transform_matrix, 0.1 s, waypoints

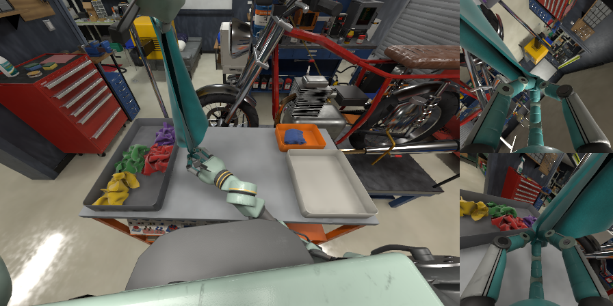R 466 82 1106, 78 61 -14, 62 -79 0, 10, tips 0 -12 147, 9 5 148, -14 8 147. L 539 97 1491, 88 32 -34, -20 92 32, 3, tips 0 6 147, 9 -4 147, -10 -9 147. Base. Head -7 50. Camera 102 -9 1535, 64 -7 -76, -11 -99 0
right matrix: 0.111 0.619 0.778 0.466 0.084 -0.785 0.613 0.082 0.990 -0.003 -0.139 1.106; gripper: 0.010; thumb: 0.000 -0.012 0.147; index: 0.009 0.005 0.148; middle: -0.014 0.008 0.147
left matrix: -0.420 -0.204 0.884 0.539 0.213 0.925 0.315 0.097 -0.882 0.321 -0.345 1.491; gripper: 0.003; thumb: 0.000 0.006 0.147; index: 0.009 -0.004 0.147; middle: -0.010 -0.009 0.147
base: 0.000 0.000 0.000
head: -0.115 0.868

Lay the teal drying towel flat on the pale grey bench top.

right matrix: 0.103 0.623 0.776 0.465 0.094 -0.782 0.616 0.082 0.990 0.009 -0.139 1.106; gripper: 0.000; thumb: 0.000 -0.007 0.147; index: 0.004 0.003 0.147; middle: -0.010 0.006 0.147
left matrix: -0.419 -0.202 0.885 0.539 0.215 0.925 0.313 0.097 -0.882 0.322 -0.344 1.491; gripper: 0.024; thumb: 0.000 -0.017 0.133; index: -0.018 0.011 0.126; middle: 0.018 0.011 0.125
